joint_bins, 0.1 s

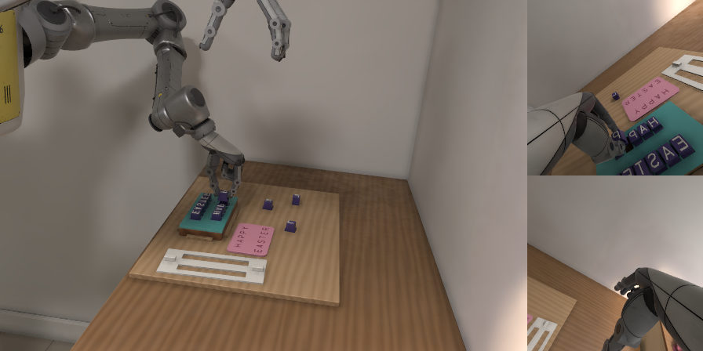R joints 103 40 -57 84 -108 98 -118, 630 6 1322, 0 0 -100, 100 0 0, 104, tips 9 -10 133, 25 112 135, 7 113 135, -11 113 131. L joints 51 88 -92 135 14 -56 101, 501 361 922, -1 0 -100, -99 -15 1, 6, tips 16 -35 134, 17 -66 135, 7 -49 68, -11 -46 60. Torso joints 783. Base. Camera 901 -885 1431, -22 92 -33, 96 27 9

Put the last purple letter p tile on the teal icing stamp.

128 128 128 128 128 128 128 255 128 128 128 128 128 128 128 128 128 128 128 128 126 127 128 127 126 128 129 0 128 128 128 128 128 128 128 128 128 128 128 128 128 128 128 128
